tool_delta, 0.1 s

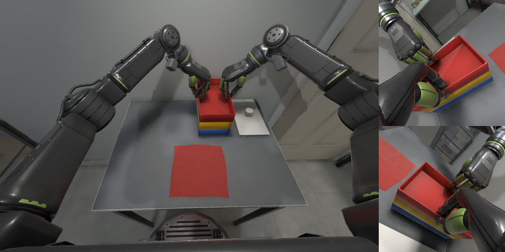R 157 362 456, -1 100 0, -100 -1 -3, 0, tips 16 39 124, 21 51 126, 5 52 126, -12 52 121, -28 49 109. L 36 361 457, 0 100 0, -100 0 -1, 0, tips 15 -40 124, 22 -52 126, 4 -53 125, -12 -53 122, -27 -50 109. Base. Camera 490, 0 77 63, 100 0 0

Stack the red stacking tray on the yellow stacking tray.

R500499500501500501500t501503499i500498499m500500500r500500500l500500500 L499501501500500499500t501497499i500502499m500500500r500500500 B500500500
